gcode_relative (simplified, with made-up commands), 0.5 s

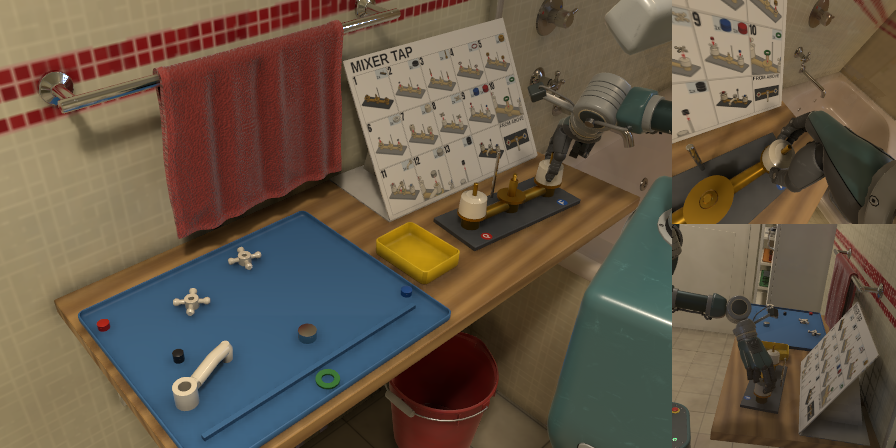R 351 -645 69, 19 5 -98, 27 -96 1, 39, tips 15 18 124, 24 73 125, 6 73 125, -10 43 56, -22 42 51. Base. Camera 49 486 698, 48 -67 -57, -81 -58 1

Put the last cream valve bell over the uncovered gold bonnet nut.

G91 G1 X0.0 Y0.0 Z0.0 A0.0 B0.0 C0.0 S45.1
M100 (thumb) -0.4 -14.3 2.1
M100 (index) 0.5 8.6 1.3
M100 (middle) 0.1 8.6 2.5
